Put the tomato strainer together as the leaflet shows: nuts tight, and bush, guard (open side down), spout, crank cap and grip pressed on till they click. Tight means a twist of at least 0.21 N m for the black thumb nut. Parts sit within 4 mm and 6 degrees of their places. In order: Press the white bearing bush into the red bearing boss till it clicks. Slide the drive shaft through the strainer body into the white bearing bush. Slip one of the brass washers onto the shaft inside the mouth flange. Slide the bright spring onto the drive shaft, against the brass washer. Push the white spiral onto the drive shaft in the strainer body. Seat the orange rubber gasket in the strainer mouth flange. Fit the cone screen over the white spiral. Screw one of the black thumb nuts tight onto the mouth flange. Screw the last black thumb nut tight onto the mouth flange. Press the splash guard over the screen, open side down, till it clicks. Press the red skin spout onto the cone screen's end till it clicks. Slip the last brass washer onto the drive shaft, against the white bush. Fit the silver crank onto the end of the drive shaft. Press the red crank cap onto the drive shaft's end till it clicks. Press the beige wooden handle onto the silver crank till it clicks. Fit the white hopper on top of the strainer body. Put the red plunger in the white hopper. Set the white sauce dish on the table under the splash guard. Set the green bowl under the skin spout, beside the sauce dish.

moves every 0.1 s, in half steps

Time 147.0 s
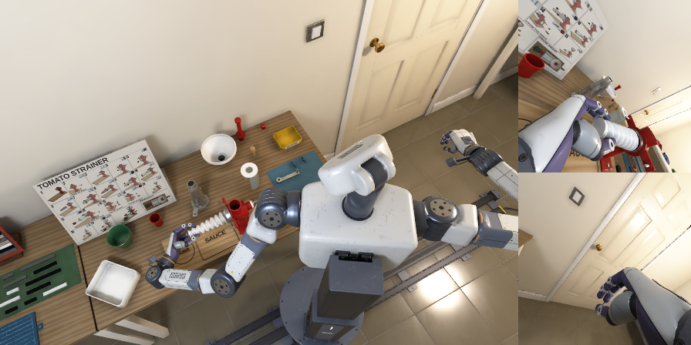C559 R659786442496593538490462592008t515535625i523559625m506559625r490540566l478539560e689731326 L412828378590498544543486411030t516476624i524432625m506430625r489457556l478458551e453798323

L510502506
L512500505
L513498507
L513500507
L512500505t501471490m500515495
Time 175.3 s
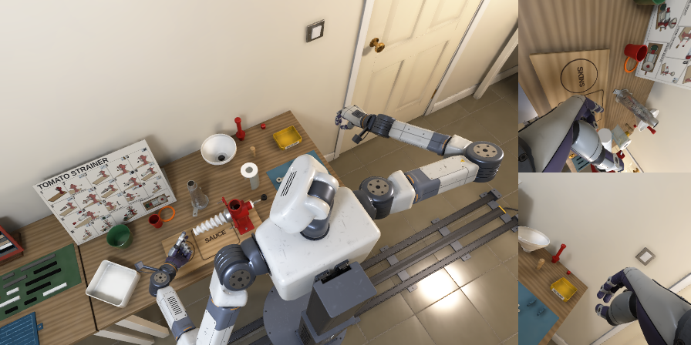C559 R564786473477593530444462573008t515535625i523559625m506559625r490540566l478539560e650731389 L402827372541489590516403481066t515510624i515400626m506456574r490459566l479461560e439791260

hold
hold
hold
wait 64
L487502497502510512500t500498501i500501501
L472502499507524526500t500492501i500505501
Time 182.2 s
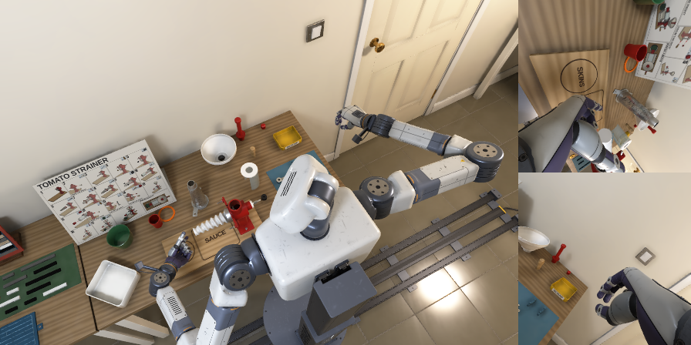C559 R564786473477593530444462573008t515535625i523559625m506559625r490540566l478539560e650731389 L402827372543490590518404480071t515512623i515396624m506456574r490459566l479461560e438791261

L463498515509536540500t500494501
L466496534511544548500t500493501i500507501
L468496548512548554500i500506500
L471498553513550556500t500492500i500505500
L474502554512548554500t500493500i500504500
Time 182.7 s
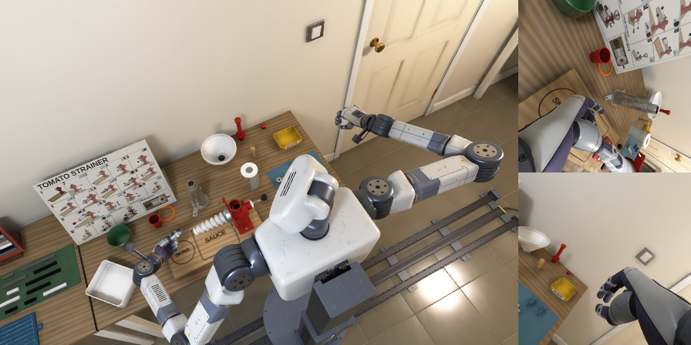C559 R564786473477593530444462573008t515535625i523559625m506559625r490540566l478539560e650731389 L394828379573505568543420459055t515502626i515406625m506456574r490459566l479461560e425793273

L477502555512550554500t500502500i500503501l500500499
L478504554512550554500t500504499i500504499l500500499
L478504554514550553500t500496498i500504497l501500500
L480508553514550553500t500493497i500503495l500500501
L482510552514550553500t500493493i500504492
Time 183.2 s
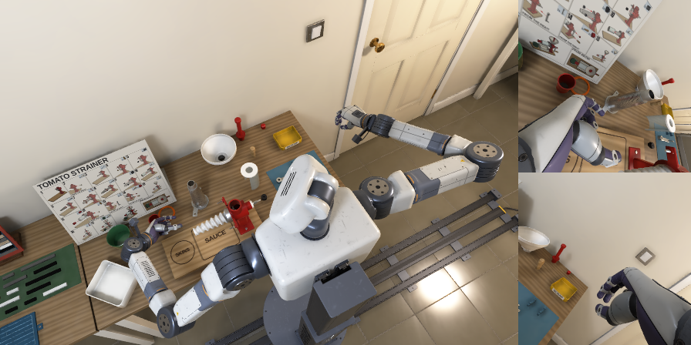C559 R564786473477593530444462573008t515535625i523559625m506559625r490540566l478539560e650731389 L390830391586537535550449430046t515496624i515413623m506456574r490459566l479461560e412793293

L483514549516550553500t500495493i500504493
L483518549517550550500t500494490i500504492
L485522549517550550500t500495491i500504493
L487522549518552552500t500495492i500504493
L488522547518552552500t501495493i501504495
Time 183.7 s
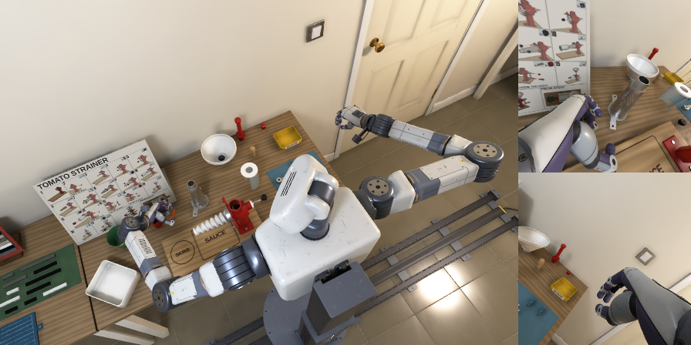C559 R564786473477593530444462573008t515535625i523559625m506559625r490540566l478539560e650731389 L385836402572569507530478407033t515487611i515420610m506456574r490459566l478461560e406791311

L489520544519552551500t501496496i501504498
L491520539519552549500t501496498i501504499
L490520537521552550500t500495500i500505500
L490522537523552549500t500495500i500505500
L486522534525552548500t501491500i501505500
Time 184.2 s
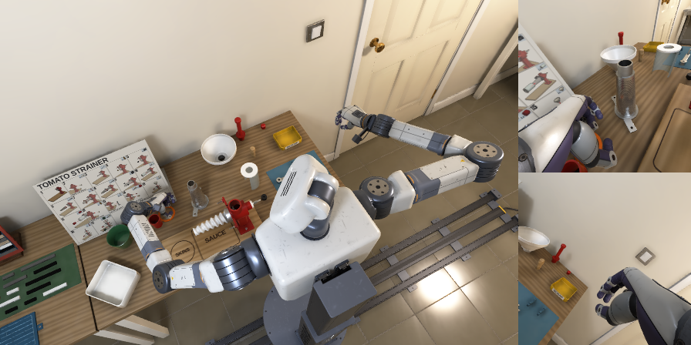C559 R564786473477593530444462573008t515535625i523559625m506559625r490540566l478539560e650731389 L381842411538593496490500401022t516479607i517427608m506456574r490459566l478461560e405789324

L486520530524552546500t501498500i501505500
L486518525524552546500i500505500
L484518522527554547500t500500499i500503500
L481518521526552545500t500497500
L481520519526552545500t500497500
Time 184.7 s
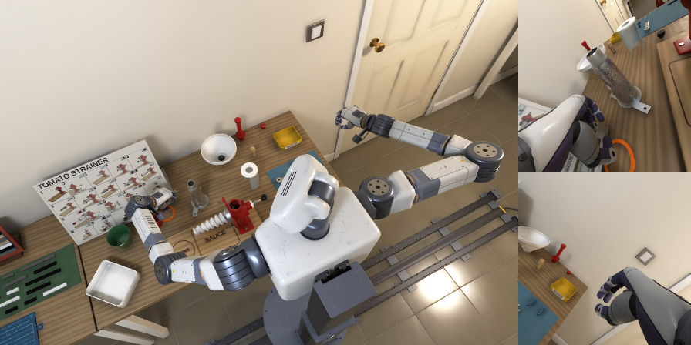C559 R564786473477593530444462573008t515535625i523559625m506559625r490540566l478539560e650731389 L376847418500600509446507416015t517475606i517433608m506456574r490459566l478461560e406788331

L481524516525548544500t500499499i501503499m500500499r500500499l501500499
L484538513519540537500t500498500i500501500m501500500r500501500
L488546508513528525500t500498499i500503499m500500499r500500499
L494536505507516514500t500499500i499499500m500500501r500500501
Li500499500
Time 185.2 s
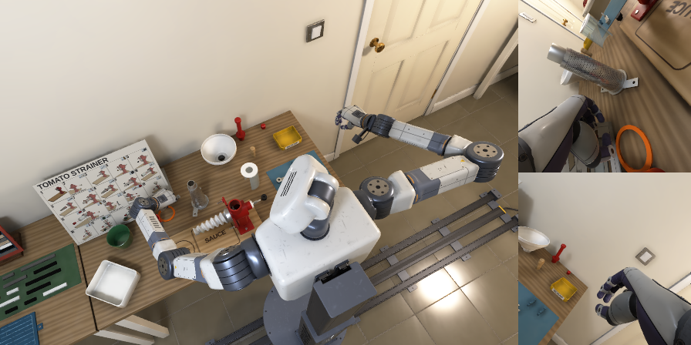C559 R564786473477593530444462573008t515535625i523559625m506559625r490540566l478539560e650731389 L372855422479594526422500437011t517472606i518435607m506456574r490460566l479461559e408789334

hold
hold
hold
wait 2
L499500498
L499500498
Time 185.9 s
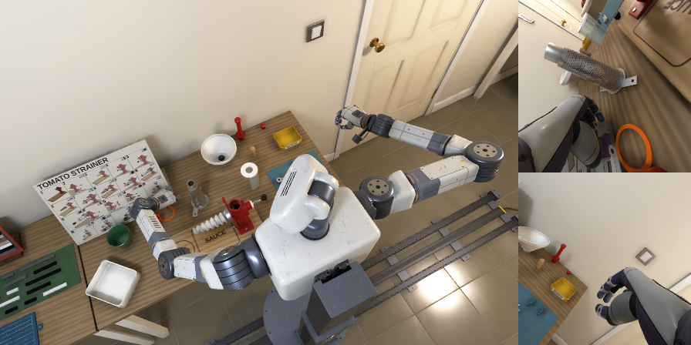C559 R564786473477593530444462573008t515535625i523559625m506559625r490540566l478539560e650731389 L371855422479594527422500437012t517472606i518434607m506456575r490460566l479461559e408789334

hold
hold
L500518500
L500536500
L502548499
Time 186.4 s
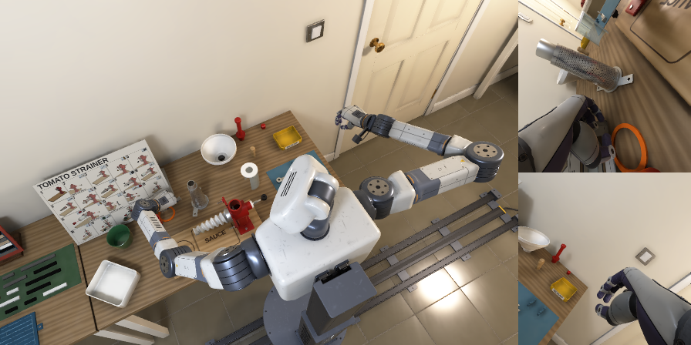C559 R564786473477593530444462573008t515535625i523559625m506559625r490540566l478539560e650731389 L371860422479594527422500437012t517472606i518434607m506456575r490460566l479461559e409790336

L499548503
L497542504
L497534504
L498520501
hold
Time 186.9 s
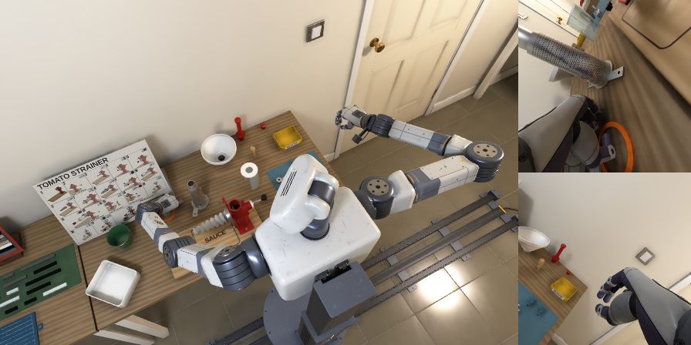C559 R564786473477593530444462573008t515535625i523559625m506559625r490540566l478539560e650731389 L371868422479594527422500437012t517472606i518434607m506456575r490460566l479461559e411788344

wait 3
Li499499501
hold
Lt500495500i500504501
hold
hold
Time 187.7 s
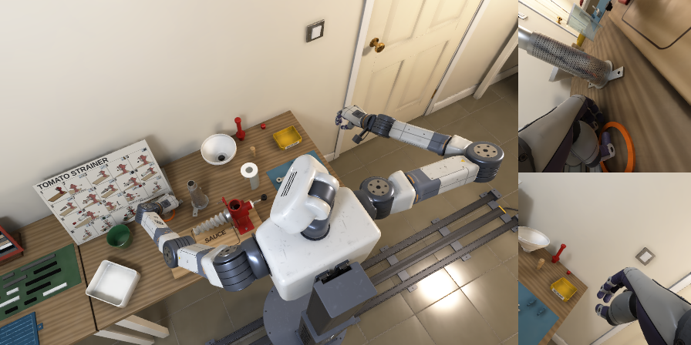C559 R564786473477593530444462573008t515535625i523559625m506559625r490540566l478539560e650731389 L371867422479594527422500437008t517469606i518436607m506456575r490460566l479461559e411788344

Li501505500
Lt500499500
Lt500502500i500504500
Lt500504500i500504501
Li500504501
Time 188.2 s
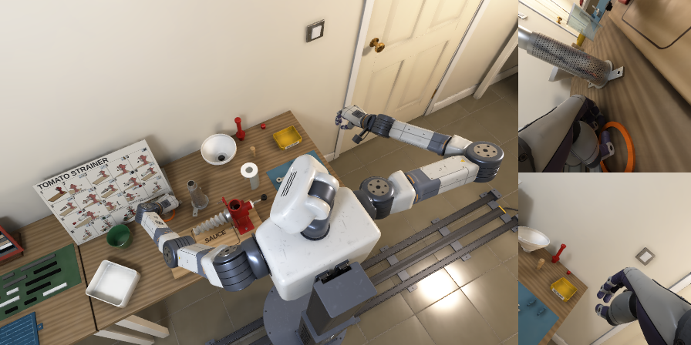C559 R564786473477593530444462573008t515535625i523559625m506559625r490540566l478539560e650731389 L371867422479594527422500437005t517469606i518442607m506456575r490460566l479461559e411788344

Li500504501
Li500504500
L499502498i501505500
Lt500499500i500501500
Lt501496499i501502499m500500498r500500498l500500499
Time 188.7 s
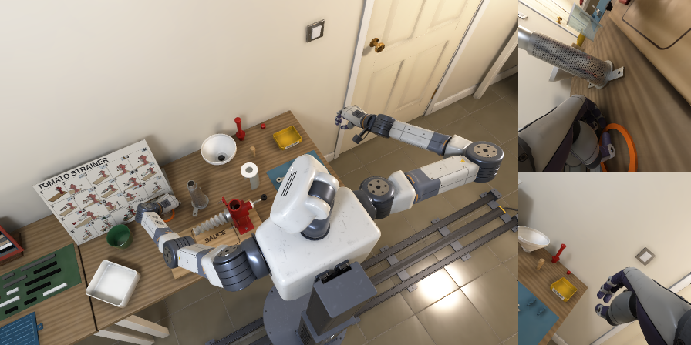C559 R564786473477593530444462573008t515535625i523559625m506559625r490540566l478539560e650731389 L371867422479594527422500437004t517471606i519447607m506456575r490460566l479461559e411788344

Lt501495499i500502499m500500497r500500497l500500497
Li500503499m500500497r500500497
Lt500497499i500503499m500500497r500500497l501500497
Lt500497499i501504499m500500497r500500497
Lm500500497r500500497l500499498
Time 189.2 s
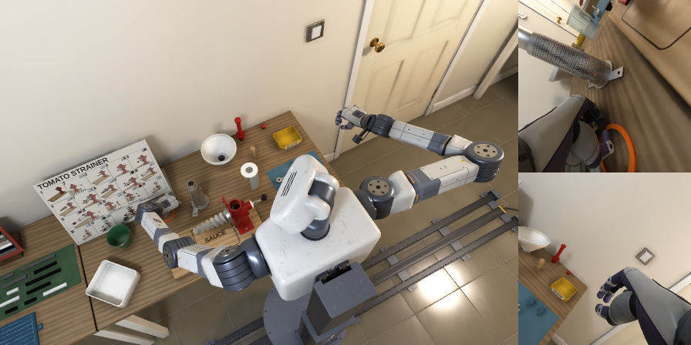C559 R564786473477593530444462573008t515535625i523559625m506559625r490540566l478539560e650731389 L371867422479594527422500437000t518466606i519447607m507456570r490460562l479461555e411788344

Lm500500497r500500497l500499498
Lm500500497
hold
Lm500500497r499499498l500499499
hold
hold
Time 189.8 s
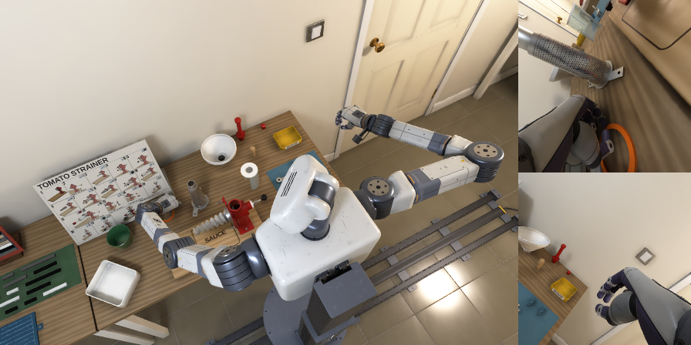C559 R564786473477593530444462573008t515535625i523559625m506559625r490540566l478539560e650731389 L371867422479594527422500437000t518466607i520447608m507456564r490459558l479459553e411788344

L500498500
L501492497m500499500r500498499
L504484498
L505480497
L506478499
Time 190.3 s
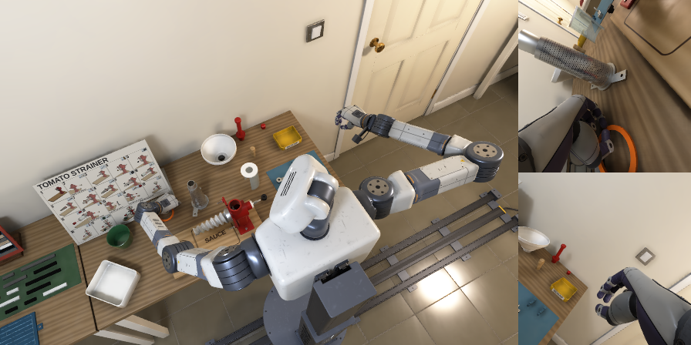C559 R564786473477593530444462573008t515535625i523559625m506559625r490540566l478539560e650731389 L372864422478594527422500437000t518466606i520447608m507455564r490458557l479459552e410790340

L505480497
L504478498
L505480497
L504486498
hold
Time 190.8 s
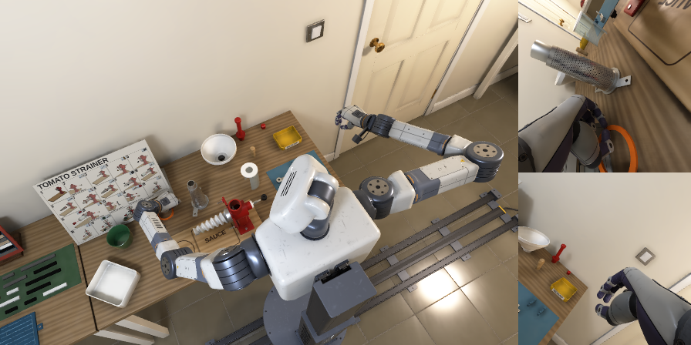C559 R564786473477593530444462573008t515535625i523559625m506559625r490540566l478539560e650731389 L373860421478594527422500437000t518466606i520447608m507455564r490457557l479459552e410791335

hold
L500500500
hold
L506494503
L514486509
L521468510
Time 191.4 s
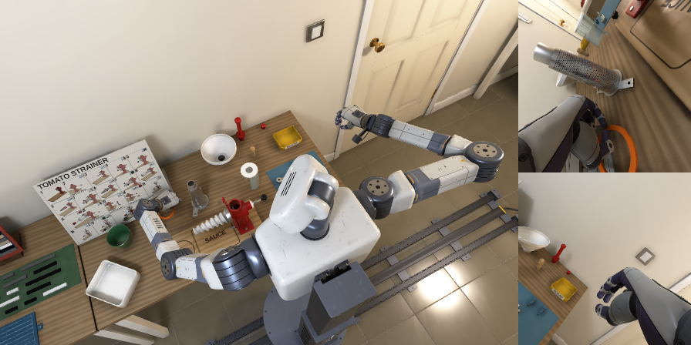C559 R564786473477593530444462573008t515535625i523559625m506559625r490540566l478539560e650731389 L374858422479594527422500437000t518466606i520447608m507455564r490457557l479459552e410791334

L522448507
L526422498499498498500
L537402485496498493500
L550390474494496489500
L560390464492496488500i500505497
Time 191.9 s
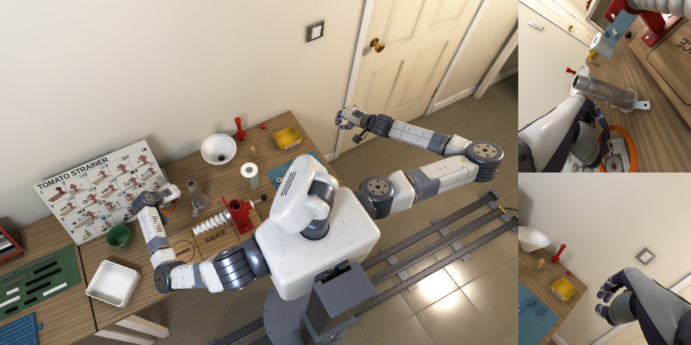C559 R564786473477593530444462573008t515535625i523559625m506559625r490540566l478539560e650731389 L384836419482595524424501436000t518466606i520447608m507455564r490457557l479459552e406790323

L567392461491496487500
L572394461491494487500
L577398467491492487500
L584402475490490489500
L593404484488488490500
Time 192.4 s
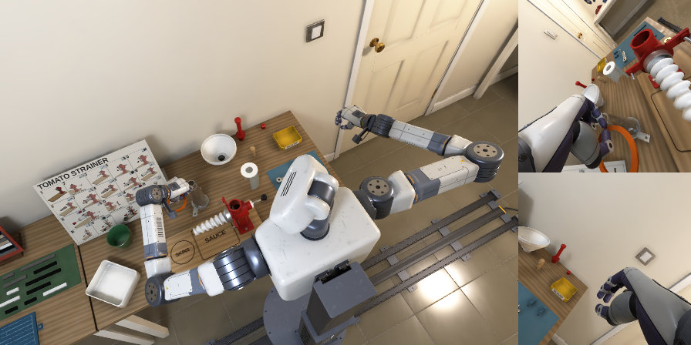C559 R564786473477593530444462573008t515535625i523559625m506559625r490540566l478539560e650731389 L403811411489598516428503431000t518466607i519448608m507455564r490457557l479459552e402786312

L605408489486486491500
L613418496486482494500
L618426507486480498500
L624438517485476501500
L626452525486474503500
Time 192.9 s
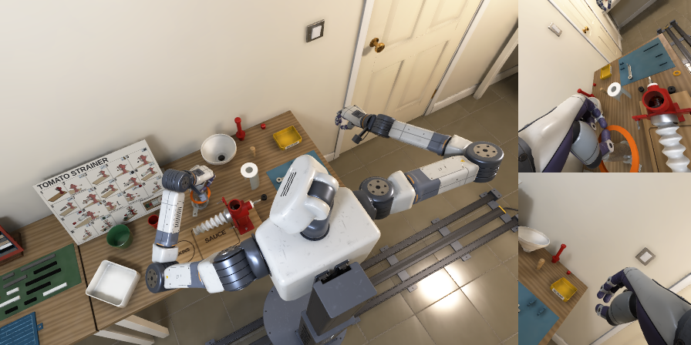C559 R564786473477593530444462573008t515535625i523559625m506559625r490540566l478539560e650731389 L431793411489599502441495419000t518466607i519448608m507455564r490457557l479459552e401785322

L627468529486474503500
L631480531487474505500
L634492532488476506500e550500618
L635508534489476506500e553492612
L633526535494476505500e550484598
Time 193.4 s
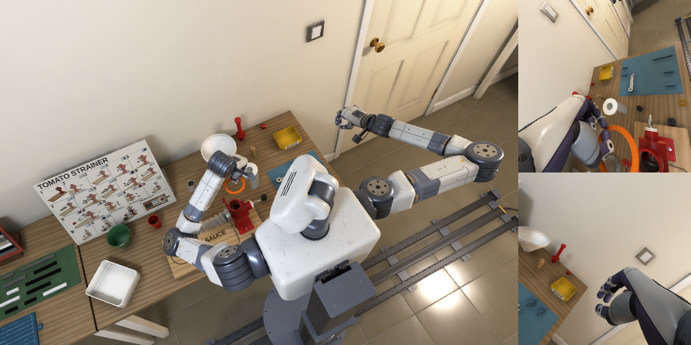C559 R564786473477593530444462573008t515535625i523559625m506559625r490540566l478539560e650731389 L463791418485598489460484410000t518466607i519448608m507455564r490457557l479459552e412785351

L628544531497478506500e562498581
L624558526501482506500e575516563
L617568521502484504500t498499498e574520547
L613578518505486504500e551498546
L603586517506488503500e544494538
